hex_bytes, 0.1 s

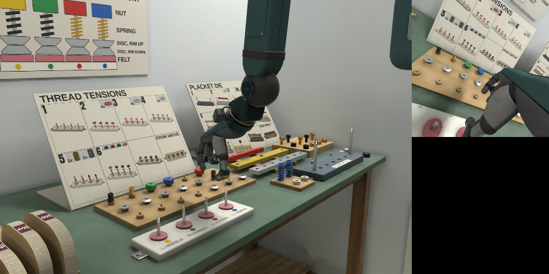R 9 252 807, -13 99 -7, -52 -1 86, 36, tips 16 10 116, 16 80 113, 6 43 74. Camera 341, 0 20 98, 100 0 0

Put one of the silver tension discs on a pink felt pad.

7658E082B7F97EC868BF48068437F5800800800800800800
